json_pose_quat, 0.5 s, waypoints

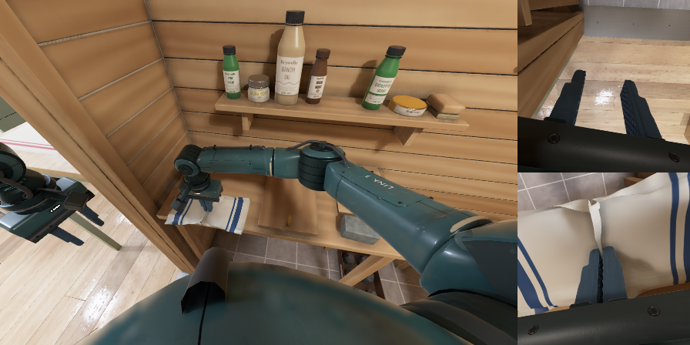R 461 78 13, 1 0 -100, 35 94 0, 2. L 373 327 130, 0 0 -100, -84 54 -1, 39. Base. Head -12 46. Camera 107 -17 514, 68 -15 -72, -21 -98 0
{"right": {"position": [0.461, 0.078, 0.013], "rotation": [0.003, 0.178, 0.984, 0.001], "gripper": 0.002}, "left": {"position": [0.373, 0.327, 0.130], "rotation": [0.001, -0.478, 0.878, -0.003], "gripper": 0.039}, "base": [0.000, 0.000, 0.000], "head": [-0.210, 0.802]}

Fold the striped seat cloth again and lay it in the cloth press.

{"right": {"position": [0.460, 0.077, 0.027], "rotation": [-0.002, 0.178, 0.984, 0.000], "gripper": 0.000}}
